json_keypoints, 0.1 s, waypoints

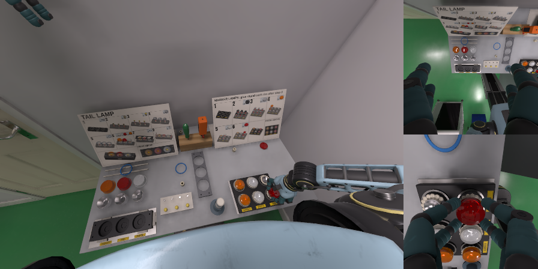R 207 -366 71, -1 0 -100, -100 0 1, 28, tips 19 -22 131, 19 23 131, -19 22 131, -19 -23 131. L 490 284 646, 0 0 -100, 0 -100 0, 112, tips 19 66 131, 19 -66 131, -19 -66 131, -19 66 131. Base. Head -10 54. Camera 125 -15 715, 58 -11 -81, -18 -98 0
{"right": {"points": [207.9, -365.8, 190.6, 231.4, -365.9, 70.5, 183.2, -365.9, 70.8], "thumb": [19.0, -21.6, 130.9], "index": [18.6, 22.8, 131.0], "middle": [-18.6, 22.1, 131.1], "ring": [-18.6, -22.6, 130.9]}, "left": {"points": [490.0, 283.7, 766.4, 489.8, 218.0, 646.4, 489.8, 349.7, 646.5], "thumb": [18.6, 66.1, 131.0], "index": [18.6, -66.1, 131.0], "middle": [-18.6, -66.1, 131.0], "ring": [-18.6, 66.1, 131.0]}, "base": [0.0, 0.0, 0.000], "head": [-0.183, 0.942]}

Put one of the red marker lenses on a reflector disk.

{"right": {"points": [208.1, -366.0, 178.7, 224.5, -366.2, 58.6, 190.7, -366.1, 58.8], "thumb": [18.9, -18.5, 131.0], "index": [18.6, 19.6, 130.9], "middle": [-18.6, 19.5, 131.0], "ring": [-18.6, -19.7, 130.9]}, "left": {"points": [489.5, 284.0, 766.6, 489.5, 218.1, 646.6, 489.5, 349.8, 646.6]}, "base": [-0.2, -0.5, 0.000], "head": [-0.174, 0.928]}
